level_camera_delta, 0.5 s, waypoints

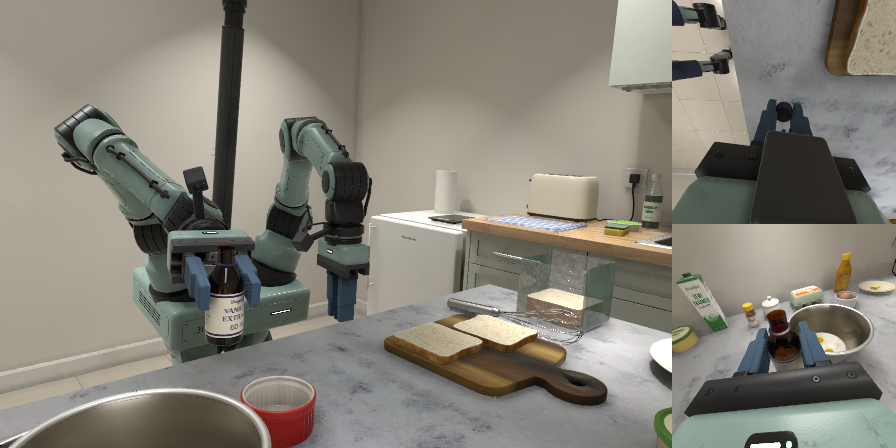R -108 155 499, 41 18 -89, -90 -3 -43, 41. L 17 283 818, 0 100 0, 50 0 -86, 23. Camera 341, 0 16 99, 100 -3 0

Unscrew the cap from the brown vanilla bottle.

R445502392495507536490 L499542498500510500477
